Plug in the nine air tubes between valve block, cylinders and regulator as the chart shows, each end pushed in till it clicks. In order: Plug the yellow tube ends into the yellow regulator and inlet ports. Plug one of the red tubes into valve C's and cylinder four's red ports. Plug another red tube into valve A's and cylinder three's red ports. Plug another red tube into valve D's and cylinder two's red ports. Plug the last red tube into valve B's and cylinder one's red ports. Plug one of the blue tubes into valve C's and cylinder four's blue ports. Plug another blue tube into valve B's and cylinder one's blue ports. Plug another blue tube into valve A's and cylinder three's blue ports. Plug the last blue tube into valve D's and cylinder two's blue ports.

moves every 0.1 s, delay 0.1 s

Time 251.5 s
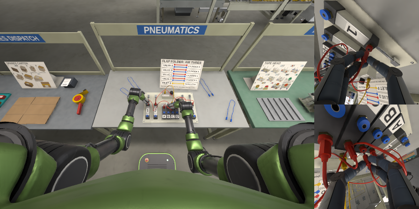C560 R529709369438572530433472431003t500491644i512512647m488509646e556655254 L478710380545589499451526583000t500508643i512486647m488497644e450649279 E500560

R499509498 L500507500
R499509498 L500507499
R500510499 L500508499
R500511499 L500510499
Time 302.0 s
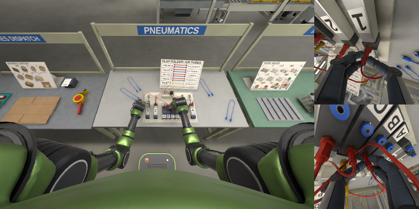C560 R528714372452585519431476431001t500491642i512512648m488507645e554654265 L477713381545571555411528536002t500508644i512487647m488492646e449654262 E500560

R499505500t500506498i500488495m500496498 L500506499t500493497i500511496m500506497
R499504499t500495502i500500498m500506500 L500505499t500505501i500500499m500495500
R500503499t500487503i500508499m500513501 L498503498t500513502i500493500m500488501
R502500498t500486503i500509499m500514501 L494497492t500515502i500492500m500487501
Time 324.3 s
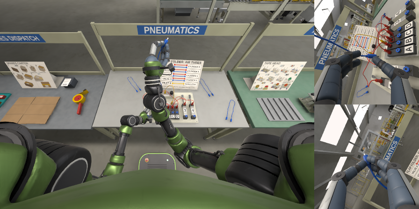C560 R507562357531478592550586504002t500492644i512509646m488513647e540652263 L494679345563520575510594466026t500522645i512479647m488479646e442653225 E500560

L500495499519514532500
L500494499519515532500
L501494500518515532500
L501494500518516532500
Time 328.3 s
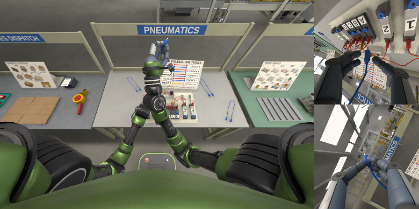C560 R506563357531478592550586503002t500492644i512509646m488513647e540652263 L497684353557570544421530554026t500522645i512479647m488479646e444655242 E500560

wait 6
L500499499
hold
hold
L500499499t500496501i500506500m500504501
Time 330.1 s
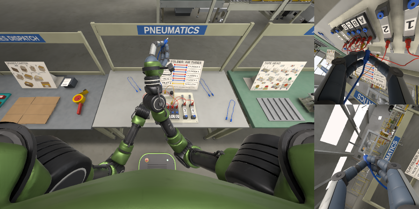C560 R506563357531478592550586503002t500492644i512509646m488513647e540652263 L497684353556570544421530554008t500513646i512488648m488488647e444655242 E500560

Lt500494497i500506497m500504498
Lt500487495i500511496m500507497
Lt500485494i500512496m500507496
hold
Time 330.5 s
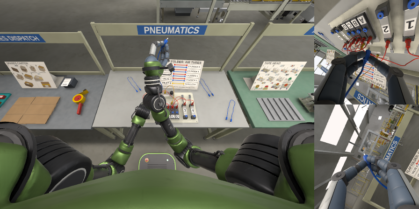C560 R506563357531478592550586503002t500492644i512509646m488513647e540652263 L497684353556570544421530554004t500512645i512489647m488491647e444655242 E500560

R504503499498499503500 L502498501498500500500m500508496
R517516502492497511500 L506495506493503501500
R531530505486495521500 L512492512488506502500i500512495m500509496
R542542509480494529500 L516490516483508502500t500487494
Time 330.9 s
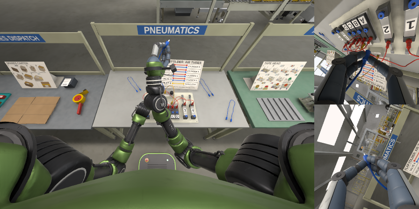C560 R509566358531485594544590500002t500492644i512509646m488513647e541652263 L498683354557572540422532554003t500511645i512489647m488491646e445655244 E500560

R548548510477495533500 L517489517481510503500i500513495
R551552511475497535500 L516489517480511503500t500485493i500514494m500510496
R552554510474499535500 L515490515481512502500t500484492i500515493m500512495
R552554510474502535500 L513492513481511502500
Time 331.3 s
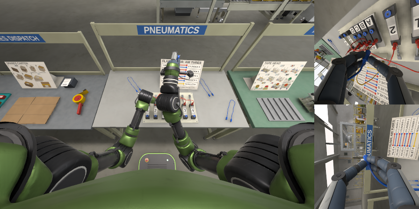C560 R525584362523522595507597476002t500492644i512509646m488513647e546654259 L504680359558580515427542554003t500510645i512489647m488492646e452654262 E500560

R552555510474504534500 L512493511481511502500
R553555511473506534500 L511494510481511502500i500515494
R554556512473508533500 L512494509482510502500
R553555513473509532500 L515495510485508502500
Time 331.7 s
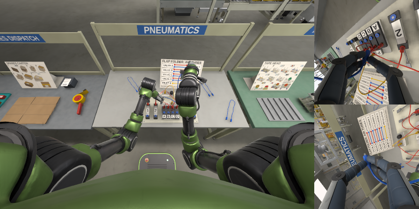C560 R544605366510558581468579448002t500492644i512509646m488513647e550654260 L508678363556582489434553553002t500510644i512489647m488492646e459648280 E500560

R552555513472509532500 L520495510489506501500
R551553512472509531500 L528499509494504500500
R550551511471509531500 L533503507
R548549510471508530500 L536510501
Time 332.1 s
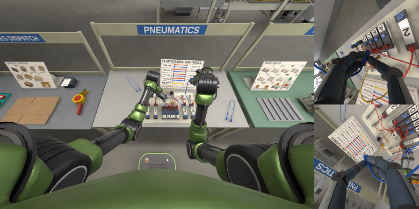C560 R562625370489582557438539432002t500492644i512509646m488513647e555652269 L516677366554580474437559550002t500510644i512489647m488492646e464641292 E500560

R546547510470507530500 L534517494
R542545508470506529500 L531523488500500500500
R537542507469505529500 L527526485
R532539504469504528500 L523528484499500500500
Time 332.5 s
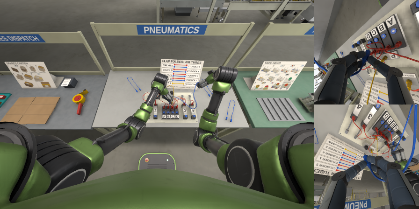C560 R577642373461588527427488433002t500492644i512509646m488513647e565648281 L527683365554580474437559550002t500510644i512489647m488492646e469638293 E500560

R529540499471503526500 L519528484500500500500
R528550490478503519500 L513523487507499499500
R526560480486503512500 L507516490514498498500
R517566466495502504500 L503511491520498496500
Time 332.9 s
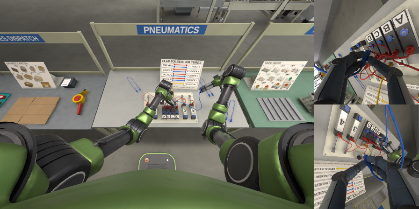C560 R587658372437577501434447446002t500492644i512509646m488513647e576641290 L534693360554581477437557552002t500510644i512489647m488492646e471640290 E500560

R506566456 L501509491521498496500
R497565450502500498500 L500509491522499496500
R493563452505499498500 L500510493522499496500
R493558460514498497500 L500512494522500496500
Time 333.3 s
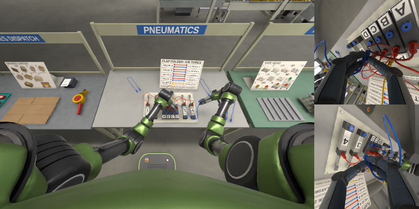C560 R590682358435576501435445448002t500492644i512509646m488513647e573648278 L535696358558582498438545564002t500510644i512489647m488492646e466647278 E500560

R494551469523498496500 L500513494521501497500
R496539480527499494500 L499512493518501497500
R497528487524501494500 L499510493514502497500
R498516493517502496500t500509495m500492497 L498506496509501498500
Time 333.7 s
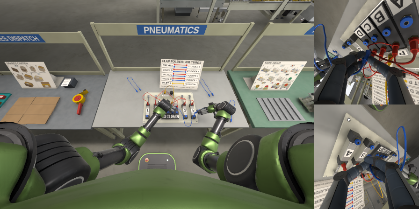C560 R588699348439577519434463435000t500498642i512504644m488503644e563654257 L535701357561578517440531574002t500510644i512489647m488492646e461652266 E500560

R498509496509501498500i500493497 L499503498505501499500
R499503499504501499500t500508496m500496498 L499501500
Rt500505498i500497499m500499500
hold
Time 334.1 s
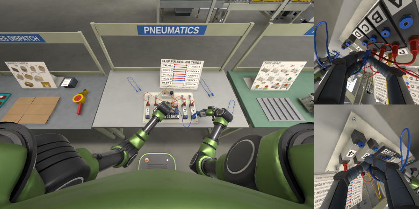C560 R588703348441576528432472432000t500498642i512504644m488502643e559655250 L535702357562576521441527576002t500510644i512489647m488492646e459653263 E500560

Ri500496499
Rt500502500i500498500m500499500
Rt500501500m500501500
hold
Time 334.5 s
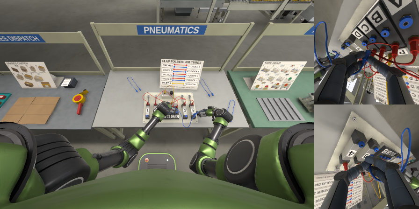C560 R588702348441576528432473432000t500498643i512505645m488503644e558655250 L535702357562576521441527576002t500510644i512489647m488492646e458653263 E500560

R498499500t500503499m500499500
Rt500504499i500496499 L498499500
Rt500506497i500495498m500496499
Rt500508496i500493497m500494498 L498499499
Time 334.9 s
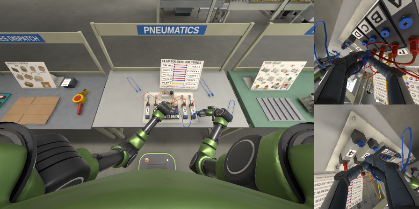C560 R588702348441576528432472432000t500497643i512505645m488504645e558655250 L535702357562576521441527576002t500510644i512489647m488492646e458653263 E500560

Rt500510495i500492497m500493497
Rt500508496
Rt500505498i500495498m500498499
Rt500502499i500498499m500500499
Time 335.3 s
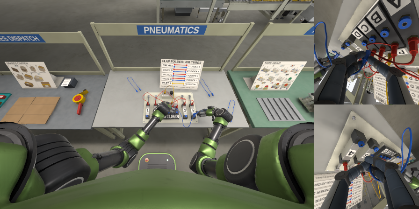C560 R588702348441576528432473432000t500499643i512504645m488502644e558655250 L535702357562576521441527576002t500510644i512489647m488492646e458653263 E500560

Rt500492502i500507501m500509502
Rt500477502i500520501m500520502
Rt500472502i500526501m500522502
Rt500475501i500523500m500526500
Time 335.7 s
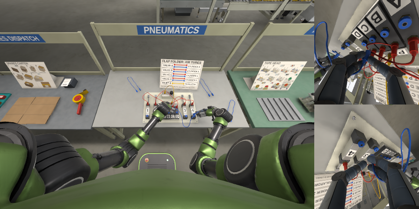C560 R588702348441576528432473432010t500487645i512514646m488513646e558655250 L535702357562576521441527576002t500510644i512489647m488492646e458653263 E500560

Ri500519499m500521499
Ri500513499m500517499
Ri500509500m500511499
R500497499499500499500m500506500
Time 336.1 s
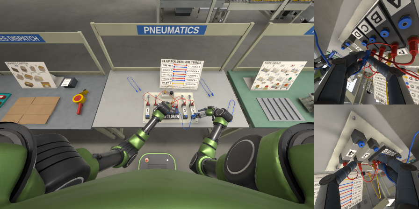C560 R588702348441576528432473432052t500467645i512536646m488537646e558655250 L535702357562576521441527576002t500510644i512489647m488492646e458653263 E500560

R502493497496499497500i500501500m500502500
R505487495492497494500i500499500m500499500
R507482493486496492500i500497501m500496501
R508480492481495490500i500496501m500495501
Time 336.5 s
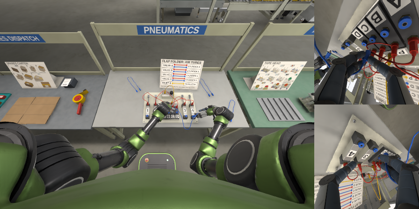C560 R589700347444580523432472432055t500467645i512538646m488540646e559655251 L535702357562576521441527576002t500510644i512489647m488492646e458653263 E500560

R508480492477497490500i500496501m500494501
R509480493476499490500i500496500m500494500
R509480493475501491500i500496500m500495500
R508480493476503492500m500496500
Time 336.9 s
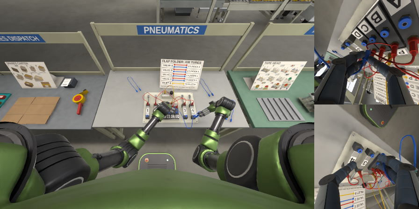C560 R593694344454589499430463439050t500467645i512534647m488534647e563654259 L535702357562576521441527576002t500510644i512489647m488492646e458653263 E500560

R508481492478504493500m500497500 L499499499
R507483493483505494500
R504489495489504496500
R501494497495502498500
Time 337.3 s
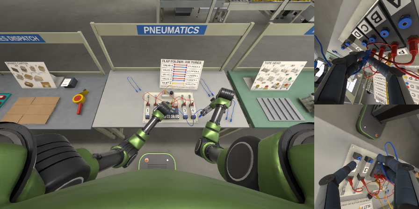C560 R596688341460589479424455453047t500467645i512531647m488530647e567652268 L535702357562576521441527576002t500510644i512489647m488492646e458653263 E500560

hold
hold
Rm500501500
Rt500502500i500497500m500497500 L499498499
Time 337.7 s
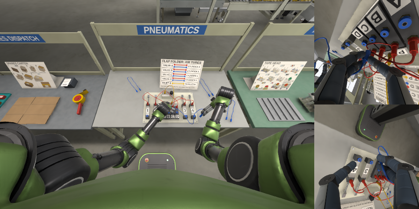C560 R596687341461589477423455455047t500467645i512531647m488530647e568651270 L535702357562576521441527576002t500510644i512489647m488492646e458653263 E500560

R494493496505499502500t500503500m500498500 L498486497
R487484492512498505500t500509499i500493499m500493499 L497469493502500499500
R480474486519497510500t500516496i500488497m500488497 L495448490510504500500
R475467482523496514500t500517495i500487497m500487497 L492432489520508502500
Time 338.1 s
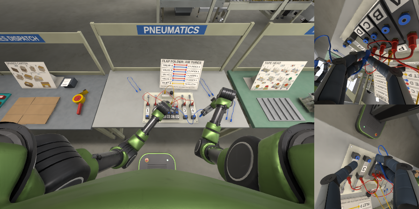C560 R594684339458589484425456450037t500472645i512527646m488526646e566652267 L534696355562575522441526577002t500510644i512489647m488492646e457653261 E500560

R472464480525495517500t500496501i500503501m500504501 L488422491528512506500
R471464481525494520500m500510503 L485419494533514510500
R472466483524494522500m500513503 L484420497536513515500
R473468484522495523500m500509501 L483423500537512518500
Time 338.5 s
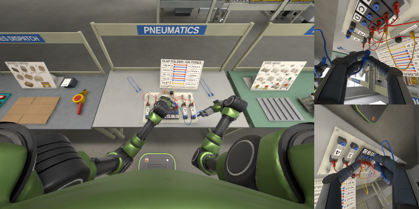C560 R584672334441580506438459433035t500474645i512525646m488526647e562655256 L531670354560571537452494588002t500510644i512489647m488492646e453655255 E500560

R475469485521495524500 L483426501536509521500
R476470485521495525500m500503500 L483429501535507523500
R477471485520495526500m500501500 L482431500535505524500
R477472485519496527500m500497500 L481432499534503526500
